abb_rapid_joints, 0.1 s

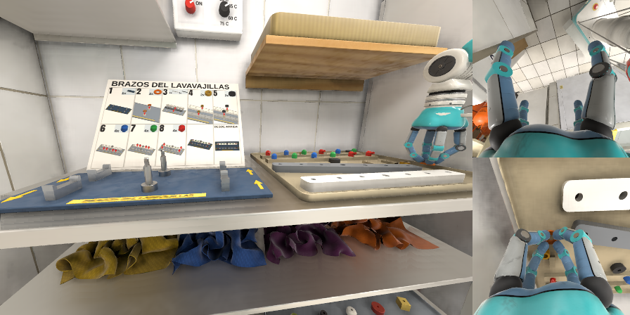R joints 64 133 -89 100 117 -68 -41, 203 -680 38, 1 0 -100, 96 29 1, 12, tips 0 -12 121, 13 0 122, 0 13 121, -15 0 122. L joints 78 100 -49 135 -62 95 -32, 295 340 128, 0 0 -100, 0 -100 0, 126, tips 0 73 123, 73 0 123, 0 -73 123, -73 0 123. Torso joints 358. Base. Head -34 12. Camera 155 -53 123, 81 -55 -20, -56 -83 0
T_ROB_R: MoveAbsJ [64.1,133.1,-89.1,100.1,116.6,-68.4,-41.1], vmax, fine, tool0;
T_ROB_R: g_MoveTo 12.0;
T_ROB_R: Set_thumb [0.0,-12.0,121.4];
T_ROB_R: Set_index [12.6,0.0,121.8];
T_ROB_R: Set_middle [0.0,13.4,121.4];
T_ROB_R: Set_ring [-14.7,0.0,121.8];
T_ROB_L: MoveAbsJ [78.3,100.0,-48.6,135.4,-62.2,95.2,-31.9], vmax, fine, tool0;
T_ROB_L: g_MoveTo 126.1;
T_ROB_L: Set_thumb [0.0,72.7,123.1];
T_ROB_L: Set_index [72.8,0.0,123.1];
T_ROB_L: Set_middle [0.0,-72.8,123.1];
T_ROB_L: Set_ring [-72.8,0.0,123.1];
Set_torso [358.0];
Set_base [0.0,0.0,0.0];
Set_head [-34.3,11.6];

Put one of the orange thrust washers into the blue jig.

T_ROB_R: MoveAbsJ [63.9,134.5,-83.4,104.8,115.2,-71.6,-35.8], vmax, fine, tool0;
T_ROB_R: g_MoveTo 0.0;
T_ROB_R: Set_thumb [0.0,-9.8,120.4];
T_ROB_R: Set_index [6.3,0.0,118.9];
T_ROB_R: Set_middle [0.0,8.7,119.1];
T_ROB_R: Set_ring [-9.3,0.0,119.0];
T_ROB_L: MoveAbsJ [78.2,100.1,-48.6,135.4,-62.3,95.2,-32.0], vmax, fine, tool0;
